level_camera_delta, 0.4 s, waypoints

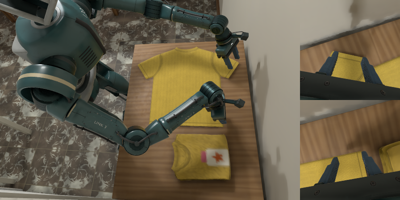R 172 855 333, 32 95 -3, -9 0 -100, 56. L 258 856 594, 39 87 -29, -60 0 -80, 56. Base. Camera 921, -14 89 44, 99 16 0

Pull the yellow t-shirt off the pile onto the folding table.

R500506500500500500503 L501506500500500500500 B500500500
